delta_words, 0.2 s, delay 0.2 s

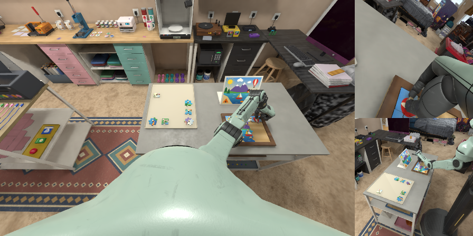R 588 732 471, 6 100 -2, 99 -6 -15, 0, tips 20 43 148, 22 68 150, 8 54 76, -14 51 67. Base. Head 0 57. Camera 774, -1 84 54, 100 1 0

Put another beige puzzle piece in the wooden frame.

R down 3 open 1t501502499i501496499m500499501r500500500 B500500500
